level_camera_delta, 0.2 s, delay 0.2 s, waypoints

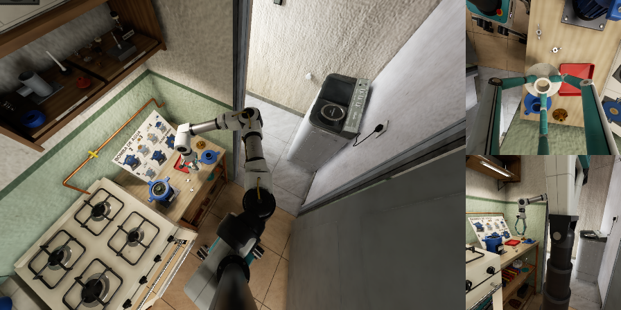R -252 1052 455, 0 100 0, -64 0 77, 31, tips 0 -22 198, 17 10 198, -20 12 199. Base. Camera 1989, 0 89 46, 100 0 0

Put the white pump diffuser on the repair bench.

R510570510500500500485t500516496i480489492m523485491 B500500500
